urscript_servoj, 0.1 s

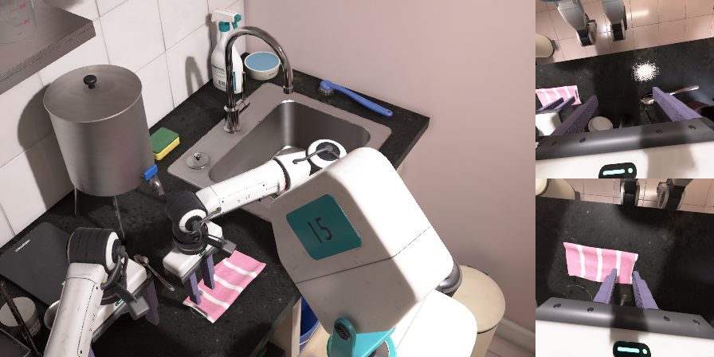R joints 100 25 -92 90 -82 95 -112, 479 -104 877, 0 -5 -100, 5 100 -5, 36. L joints 123 31 -96 91 -62 101 -119, 440 139 1027, 0 0 -100, 0 100 0, 128. Torso joints 247. Camera -92 471 1971, 41 -60 -69, -83 -55 -1
servoj([1.7429, 0.4406, -1.6021, 1.5755, -1.4347, 1.6555, -1.9612]) # right
rq_move(184) # right
servoj([2.1445, 0.5485, -1.6705, 1.5849, -1.0762, 1.7637, -2.0815]) # left
rq_move(0) # left
set_torso([0.247])

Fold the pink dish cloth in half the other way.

servoj([1.7163, 0.4283, -1.6152, 1.5791, -1.4572, 1.6300, -1.9477]) # right
